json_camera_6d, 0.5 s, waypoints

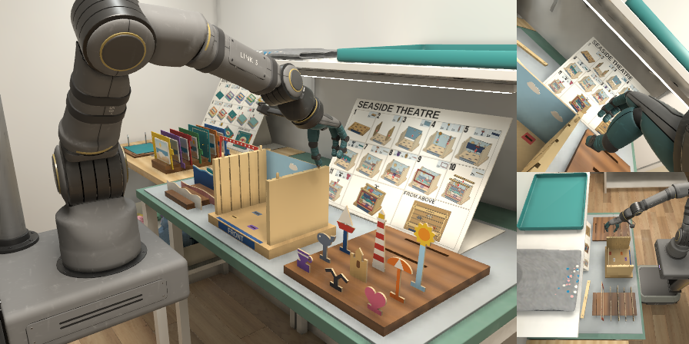R 143 -32 929, 15 88 46, 79 -39 47, 36, tips 13 15 105, 17 63 105, 3 63 105. Base. Camera 445, -2 -96 -29
{"arm": {"position": [0.143, -0.032, 0.929], "rotation": [-0.592, -0.291, 0.751, 0.791, -0.385, 0.475], "gripper": 0.036, "thumb": [0.013, 0.015, 0.105], "index": [0.017, 0.063, 0.105], "middle": [0.003, 0.063, 0.105]}, "base": [0.000, 0.000, 0.000]}

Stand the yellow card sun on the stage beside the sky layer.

{"arm": {"position": [0.243, 0.055, 0.757], "rotation": [-0.572, -0.408, 0.711, 0.793, -0.497, 0.353], "gripper": 0.035, "thumb": [0.012, 0.015, 0.105], "index": [0.017, 0.063, 0.105], "middle": [0.003, 0.063, 0.105]}, "base": [0.000, 0.000, 0.000]}
